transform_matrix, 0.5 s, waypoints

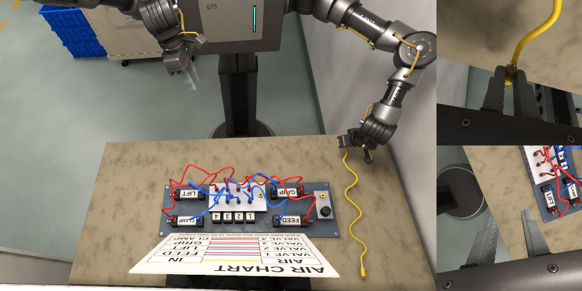R 421 -108 494, 11 21 -97, 99 -12 9, 30. L 394 451 72, -40 -5 -91, 12 -99 0, 12. Base. Camera 948 52 1048, -49 -12 -87, -5 99 -11
right matrix: 0.093 0.989 0.114 0.421 0.971 -0.115 0.208 -0.108 0.219 0.092 -0.971 0.494; gripper: 0.030
left matrix: 0.908 0.122 -0.401 0.394 0.112 -0.993 -0.047 0.451 -0.404 -0.002 -0.915 0.072; gripper: 0.012
base: 0.000 0.000 0.000

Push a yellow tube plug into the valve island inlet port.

right matrix: 0.093 0.989 0.115 0.420 0.971 -0.115 0.208 -0.108 0.219 0.092 -0.971 0.494
left matrix: 0.834 -0.350 -0.426 0.267 -0.425 -0.901 -0.091 0.366 -0.352 0.257 -0.900 0.101; gripper: 0.000
